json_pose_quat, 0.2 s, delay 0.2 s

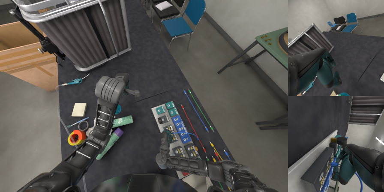R 217 -216 74, 35 -77 -53, 91 41 0, 2, tips 17 34 106, 18 57 108, 6 45 63, -11 43 56. L 450 90 419, 0 0 -100, -100 0 0, 11, tips 18 -28 106, 18 -65 107, 6 -43 75, -10 -41 66. Base. Head 0 69. Camera 216 0 895, 36 0 -93, 0 -100 0
{"right": {"position": [0.217, -0.216, 0.074], "rotation": [0.408, 0.475, 0.734, -0.264], "gripper": 0.002, "thumb": [0.017, 0.034, 0.106], "index": [0.018, 0.057, 0.108], "middle": [0.006, 0.045, 0.063], "ring": [-0.011, 0.043, 0.056]}, "left": {"position": [0.450, 0.090, 0.419], "rotation": [0.000, 0.707, -0.707, 0.000], "gripper": 0.011, "thumb": [0.018, -0.028, 0.106], "index": [0.018, -0.065, 0.107], "middle": [0.006, -0.043, 0.075], "ring": [-0.010, -0.041, 0.066]}, "base": [0.000, 0.000, 0.000], "head": [0.000, 1.200]}

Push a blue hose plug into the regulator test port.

{"right": {"position": [0.216, -0.215, 0.073], "rotation": [0.407, 0.475, 0.734, -0.263], "gripper": 0.000, "thumb": [0.021, 0.052, 0.096], "index": [0.022, 0.041, 0.097]}, "left": {"position": [0.450, 0.091, 0.419], "thumb": [0.017, -0.028, 0.106]}}
